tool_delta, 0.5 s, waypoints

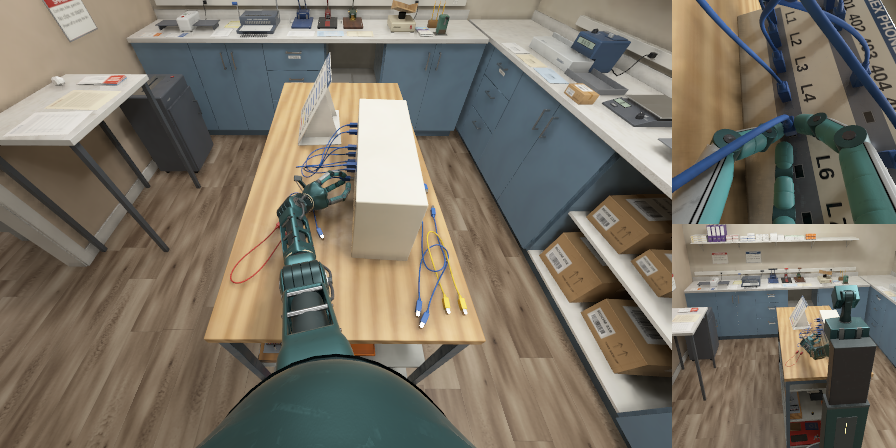R 23 581 673, 76 2 65, 46 -73 -51, 15, tips 0 -8 153, 16 10 154, -17 10 153. Base. Head 0 50. Camera 642, 0 77 64, 100 0 0

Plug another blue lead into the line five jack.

R498501502496503500485t500509496i485491494m500500500 B500500500
